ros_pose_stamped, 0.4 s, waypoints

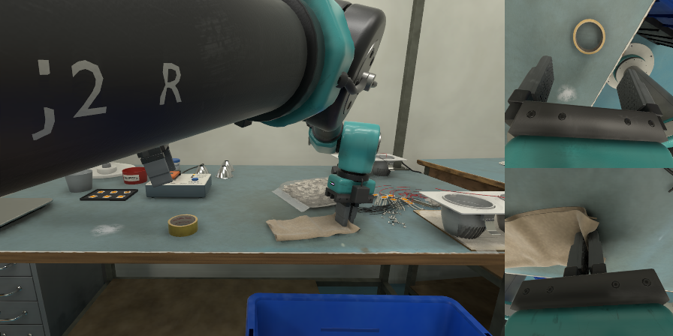R 832 -163 13, -7 7 -99, 70 -70 -10, 5. L 579 161 137, 19 -18 -97, -71 -70 0, 90. Camera 223 -285 277, 82 52 -23, 53 -85 1
right_pose: {position: {x: 0.8323, y: -0.1631, z: 0.0135}, orientation: {x: -0.923, y: -0.381, z: 0.020, w: 0.049}}
right_gripper: {position: 0.0048}
left_pose: {position: {x: 0.5791, y: 0.1614, z: 0.1370}, orientation: {x: 0.915, y: -0.381, z: 0.122, w: 0.050}}
left_gripper: {position: 0.0903}

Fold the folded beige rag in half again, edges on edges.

right_pose: {position: {x: 0.8299, y: -0.1600, z: 0.0125}, orientation: {x: -0.923, y: -0.383, z: 0.019, w: 0.046}}
right_gripper: {position: 0.0055}
left_pose: {position: {x: 0.5792, y: 0.1613, z: 0.1370}, orientation: {x: 0.915, y: -0.381, z: 0.122, w: 0.050}}
